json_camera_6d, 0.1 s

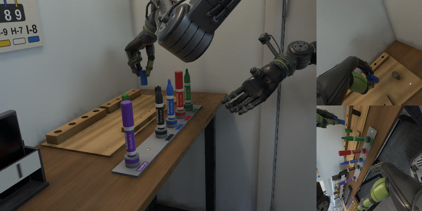R 211 -47 766, -68 19 -71, -44 67 60, 96, tips 15 -12 123, 21 106 124, 4 106 125, -13 107 122, -28 104 102. L -48 -109 961, 6 95 31, 83 12 -55, 14, tips 15 -32 124, 24 -62 125, 7 -61 125, -10 -42 56, -22 -42 51. Camera 1045, -6 -95 -30
{"right": {"position": [0.211, -0.047, 0.766], "rotation": [-0.590, -0.720, 0.365, -0.443, 0.667, 0.600], "gripper": 0.096, "thumb": [0.015, -0.012, 0.123], "index": [0.021, 0.106, 0.124], "middle": [0.004, 0.106, 0.125], "ring": [-0.013, 0.107, 0.122], "little": [-0.028, 0.104, 0.102]}, "left": {"position": [-0.048, -0.109, 0.961], "rotation": [0.560, -0.285, 0.778, 0.826, 0.125, -0.549], "gripper": 0.014, "thumb": [0.015, -0.032, 0.124], "index": [0.024, -0.062, 0.125], "middle": [0.007, -0.061, 0.125], "ring": [-0.010, -0.042, 0.056], "little": [-0.022, -0.042, 0.051]}}

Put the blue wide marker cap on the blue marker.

{"right": {"position": [0.211, -0.047, 0.766], "rotation": [-0.589, -0.721, 0.364, -0.443, 0.665, 0.601], "gripper": 0.096, "thumb": [0.015, -0.012, 0.123], "index": [0.021, 0.106, 0.124], "middle": [0.004, 0.106, 0.125], "ring": [-0.013, 0.107, 0.122], "little": [-0.028, 0.104, 0.102]}, "left": {"position": [-0.045, -0.126, 0.945], "rotation": [0.561, -0.284, 0.778, 0.826, 0.124, -0.550], "gripper": 0.000, "thumb": [0.018, -0.048, 0.119], "index": [0.023, -0.053, 0.122], "middle": [0.006, -0.054, 0.122], "ring": [-0.010, -0.042, 0.056], "little": [-0.022, -0.041, 0.051]}}
